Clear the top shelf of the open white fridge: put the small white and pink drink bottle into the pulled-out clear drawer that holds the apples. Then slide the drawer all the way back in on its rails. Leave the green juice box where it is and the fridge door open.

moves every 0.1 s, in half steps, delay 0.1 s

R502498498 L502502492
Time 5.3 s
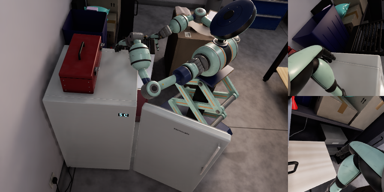C548 R548781640499600500431499572096t515488623i521606624m504606625r487607622e637718663 L493734547499600499569500427096t515512623i521394624m504394625r487393622e534730463

R502496498 L500498492
R502486498e496498498 L502490492e486510522
R502472498e496484498 L504478492e488494520
R502460498e496472498 L504464492e486486524
R502452498e496466498 L504454494e482486530
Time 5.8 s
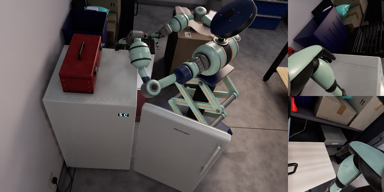C548 R548777640499600500431500572096t515488623i521606624m504606625r487607622e637715663 L493730547499600499569500428096t515512623i521394624m504394625r487393622e534729464

R502452498e496466498 L502456494e482482528
R502458500e496472498 L502464494e486484526
R502460498e496472498 L502464492e486482524
R502462498e494472498 L502466492e486482522
R502466498e494476498 L502468492e488482520
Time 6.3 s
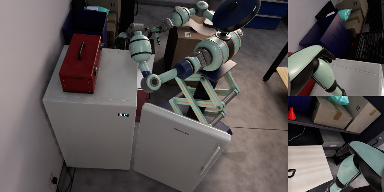C548 R548766640499600500431499572096t515488623i521606624m504606625r487607622e638704663 L493719547499600499569500428096t515512623i521394624m504394625r487393622e533719465

R502462498e496474498 L504466494e488482524
R502460498e494472498 L502464494e488480522
R502456498e496466498 L502460492e486476522
R502462498e496472498 L502464492e486482522
R502468498e494478498 L504470492e486488524
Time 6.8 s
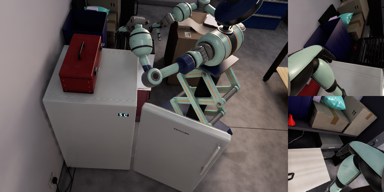C548 R548755640499600500431499572096t515488623i521606624m504606625r487607622e638694663 L493709547499600499569500428096t515512623i521394624m504394625r487393622e533708465

R502464498e494474498 L504468494e486484524
R502456498e494468498 L502462494e486478524
R504456498e496466498 L502458492e486476524
R502458498e496468498 L504462492e486480524
R502460498e494472498 L504464492e486482524
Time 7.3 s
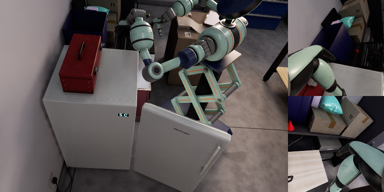C548 R548745640499600500431499572096t515488623i521606624m504606625r487607622e638684663 L493698547499600499569500428096t515512623i521394624m504394625r487393622e533698465

R502464498e494474498 L502470492e490478518
R502474498e494480498 L502478492e494478512
R502486498 Le490496516
R502496496 L504500490
hold
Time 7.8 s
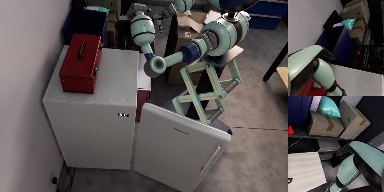C548 R548739640499600500431499572096t515488623i521606624m504606625r487607622e637675663 L493692548499600499569500428096t515512623i521394624m504394625r487393622e535687463

hold
hold
R506496498 L516498486506500498500t500499500i500501500m500501500r500501500e508478488
R508498498 L528492484512502496500t500496501i500504501m500504500r500504500e534438458
R510498498 L536486482516502494500t500493501i500507501m500507500r500508500
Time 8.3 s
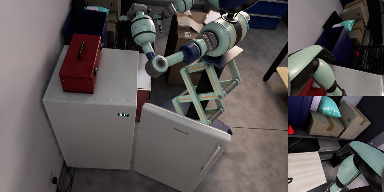C548 R548739640499600500431500572096t515488623i521606624m504606625r487607622e638676663 L494692548501600501569501427096t515511623i521396625m504394625r487394622e537684460

R510498498 L538486484516502494500t500492501i500507501m500510500r500509500
R506496500 L542488490520502492500t500494500i500506500m500510500r500510500
R508498500 L548496494528504488500t500495500i500504500m500505500r500505500
R512498500 L554504494532504484500t500495500i500504500m500504500r500504500
R514496500 L556514496532504484500t500494501m500502500
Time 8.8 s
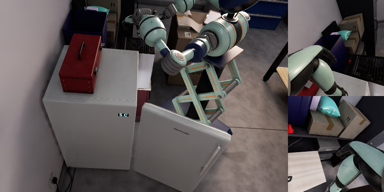C548 R550739641499600500431500572096t515488623i521606624m504606625r487607622e639676664 L505689547509597521567510427080t515501624i521406625m504407625r488406622e554666447

R512498500 L552526500530502484500t500483501i500509501m500506500
R512500500 L546536504530502484500t499500500i500501500m500501500
R512500500 L544548506530504482500t500494500i500504500m500502500
R512498500 L546556506530504482500t500508499i500497499m500498500
R512496500 L546562506530504482500m500498500
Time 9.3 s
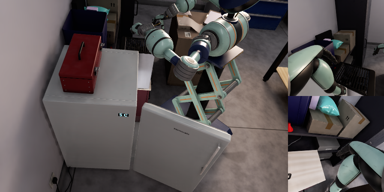C548 R552739641499600500431499572096t515488623i521606624m504606625r487607622e641676666 L517697550523587544567519428067t515492625i521411626m504410625r488408622e567666438

R512496500 L546568506530504482500
R512498500 L546570508528502484500
R510500500 L544570506524502484500
R510498500 L542568504522502484500
R510498498 L544566500522502484500
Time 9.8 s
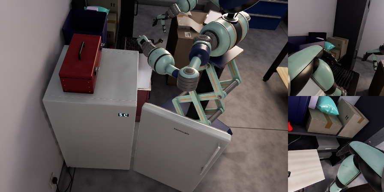C548 R555739642499600500431499572096t515488623i521606624m504606625r487607622e643675667 L530716554537565566569528433074t515498624i521409625m504409625r488408622e571679434

R510498498 L546564498520502486500
R512498500 L552564498520502484500
R512498500 L562566498522502482500
R510498500 L558556498520502484500
L534530496
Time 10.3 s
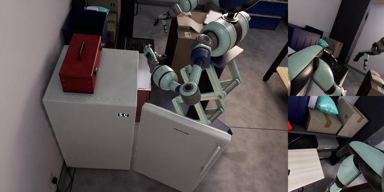C548 R558739642499600500431499572096t515488623i521606624m504606625r487607622e645675668 L544732555547544577572531438074t515498624i521409625m504409625r488408622e579701433

L510508496
L502500498
hold
hold
hold
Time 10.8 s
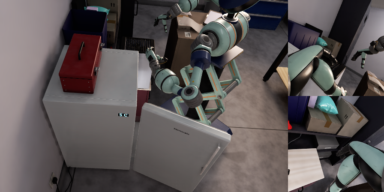C548 R558739642499600500431499572096t515488623i521606624m504606625r487607622e645675668 L546734555548542577573531439074t515498624i521409625m504409625r488408622e583706433

R504496496 L504496494
R504496494
L502496496
hold
hold
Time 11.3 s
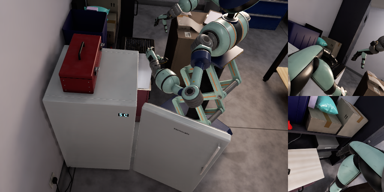C548 R558739642499600500431499572096t515488623i521606624m504606625r487607622e645675668 L547734555548542577573531439074t515498624i521409625m504409625r488408622e583706432

hold
hold
hold
L502498496498502500500
L502498494498502502500
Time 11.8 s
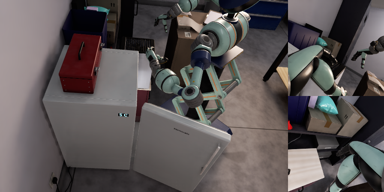C548 R558739642499600500431499572096t515488623i521606624m504606625r487607622e645675668 L547734555548542577573530438074t515498624i521409625m504409625r488408622e583706432

L502500494496504502500
L502500492494504502500
L502498492492506502500
L502498492492508504500
L502498494492508504500
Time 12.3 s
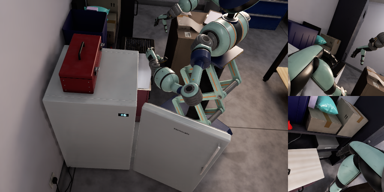C548 R558739642499600500431499572096t515488623i521606624m504606625r487607622e645675668 L547734553550547573569528434074t515498624i521409625m504409625r488408622e581702432

L504498494490510504500
L506498494488512504500
L506500496488512504500
L506500498488514504500e440464520
L508500500488516504500
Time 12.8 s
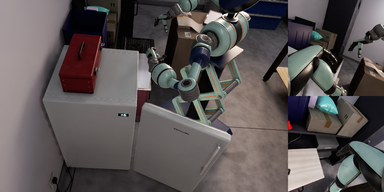C548 R558739642499600500431499572096t515488623i521606624m504606625r487607622e645675668 L548735552554555563562524426074t515498624i521409625m504409625r488408622e576695433

L510500502488518504500e432462528
L512500504486518502500e430464531
Re496506498 L516500506486520502500e432468534
L518500510488520502500e432476540
L520502512488522500500e430478541
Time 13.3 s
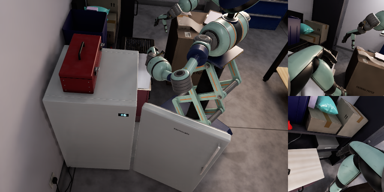C548 R558739642499600500431499572096t515488623i521606624m504606625r487607622e645674668 L551735553562563547549516414074t515498624i521409625m504409625r488408622e565685437

L522502514488522500500e430484545
L526506516490522498500e432492548
L530506518492524498500e434500548
L532504518492524496500e436508552
L532504520492522496500e438518556
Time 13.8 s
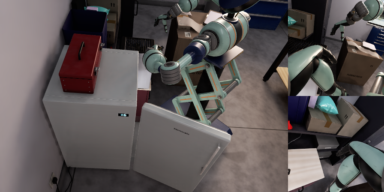C548 R558739642499600500431499572096t515488623i521606624m504606625r487607622e645674668 L558737557571567524527506404074t515498624i521409625m504409625r488408622e552680445

L536506520494522494500e442526554
L538504520496522492500e444534552
L538504520496520492500
L536504520496518492500
L538502520498516492500
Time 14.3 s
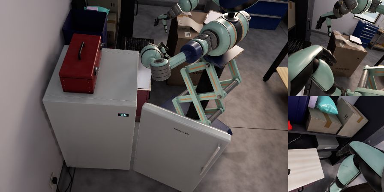C548 R558739642499600500431499572096t515488623i521606624m504606625r487607622e645674668 L567738563578562506508499400074t515498624i521409625m504409625r488408622e541684455

Re496508500 L536502518500516490500e468560544
L536500518502514488500e476572540
Re496516500 L536498516502512486500e484582536
L536494518502510484500e490590536
L532502516502506484500e498596530
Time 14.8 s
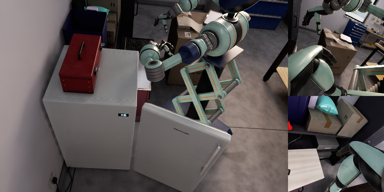C548 R558738642499600500431499572096t515488623i521606624m504606625r487607622e645674668 L576738567583555496496499400074t515498624i521409625m504409625r488408622e535694463

L522500510502502486500e506582522
L516498506502500488500e512576516
L512500502502498488500e520578512
L508500500502496488500e524576508
L504502498502494488500e528572506
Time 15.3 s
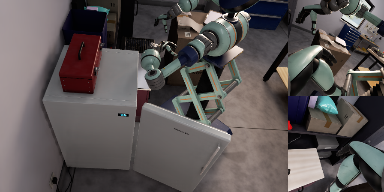C548 R558739642499600500431499572096t515488623i521606624m504606625r487607622e645675668 L581738570590544496495501400074t515498624i521409625m504409625r488408622e538711465

L500504496500492488500e532568504
L496504492498490488500e536564502
L494506488498490490500e538560500
L492506486498488490500e538552498
L490508486496488490500e536546498
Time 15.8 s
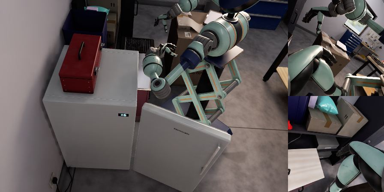C548 R558739642499600500431499572096t515488623i521606624m504606625r487607622e645675668 L580739570593536503503501400074t515498624i521409625m504409625r488408622e547724462

L490510484496488492500e536542498
L488510482496488492500e534536498
L488510480496488492500e530528498
L488510480494490494500e526524500
L490510480494490494500e524522500
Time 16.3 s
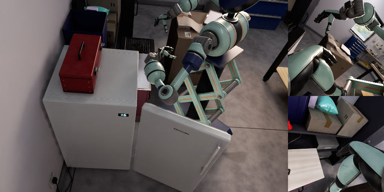C548 R558739642499600500431499572096t515488623i521606624m504606625r487607622e645675668 L576741566595528513515496401074t515498624i521409625m504409625r488408622e559732457

L490510480496490494500e520518500
L490510480496490496500e516514500
L492508482496492498500e510512502
L494508484496494496500e506510504
L496506486496496496500e502508506
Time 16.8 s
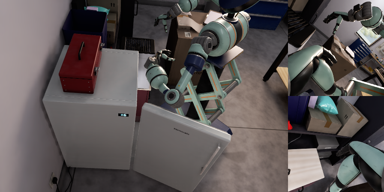C548 R558739642499600500431499572096t515488623i521606624m504606625r487607622e645675668 L573744562595525521524491403074t515498624i521409625m504409625r488408622e568735453

L498504488498496498500e498506508
L498502490498496500500e494506508
hold
hold
hold
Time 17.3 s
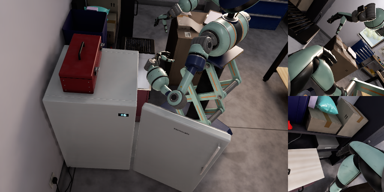C548 R558739642499600500431499572096t515488623i521606624m504606625r487607622e645675668 L572745560594524523526488404074t515498624i521409625m504409625r488408622e572735451

L502500496
hold
L502498496
R502488498e496498498 L502488498e482496514
R502472498e496482498 L502472498e482480514
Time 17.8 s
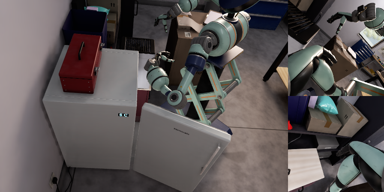C548 R558739642499600500431499572096t515488623i521606624m504606625r487607622e645675668 L572745560594524523526488404074t515498624i521409625m504409625r488408622e572735451

R502456498e496468500 L502458498e482466514
R504456498e496466500 L504456496e484462514
R504464498e494472500 L504464496e486466514
R502480498e494488498 L502480496e484482516
hold
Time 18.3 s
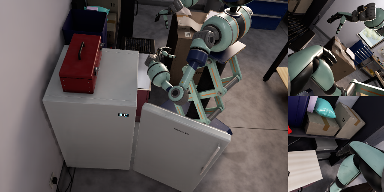C548 R558729642499600500431499572096t515488623i521606624m504606625r487607622e646665668 L572736560594524523526488404074t515498624i521409625m504409625r488408622e572726451

hold
hold
hold
L492506484496486506500
L478514472490472510500
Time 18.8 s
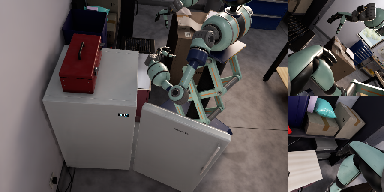C548 R558729642499600500431499572096t515488623i521606624m504606625r487607622e645665668 L572735560594524524527488404074t515498624i521409625m504409625r488408622e572725451

L474518466488466512500
L474518468488466512500
L472520472490468514500
L470522476490468514500
L470524480490466514500
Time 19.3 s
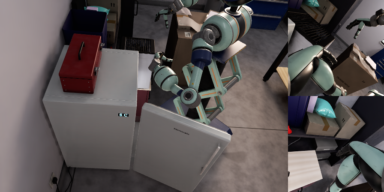C548 R558729642499600500431499572096t515488623i521606624m504606625r487607622e645665668 L564741554581537545553484417074t515498624i521409625m504409625r488408622e586720442

L470526482492466514500
L470526484492466514500e528510502
L468528486492466512500e536530514
L466532490494466512500e532536520
L466534492494466514500e524532520
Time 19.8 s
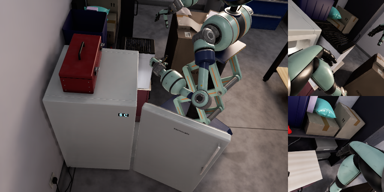C548 R558729642499600500431499572096t515488623i521606624m504606625r487607622e645664668 L554749550556551565580486442074t515498624i521409625m504409625r488408622e601721440

L466536496494466514500
L468534498494468514500
L480522500498480508500
L494506498500492504500
hold
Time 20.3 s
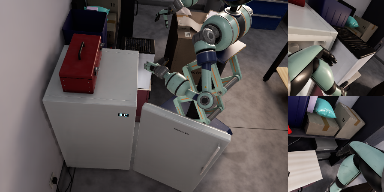C548 R558729642499600500431499572096t515488623i521606624m504606625r487607622e645665668 L545757551533558574593493464074t515498624i521409625m504409625r488408622e611727445

hold
hold
hold
L502502496
hold
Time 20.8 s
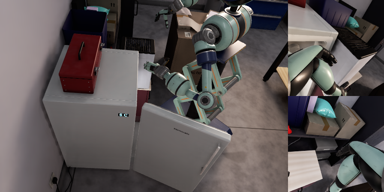C548 R558729642499600500431499572096t515488623i521606624m504606625r487607622e645664668 L545757551532558575593494465074t515498624i521409625m504409625r488408622e611727445

hold
hold
Le490528520
Le508550542
Le520564560
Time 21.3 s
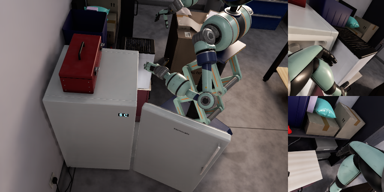C548 R558729642499600500431499572096t515488623i521606624m504606625r487607622e645665668 L545758550532558574593493465074t515498624i521409625m504409625r488408622e612728446

Le522566568
L502500498e519564574
Le515562578
Le509558582
Le505554584
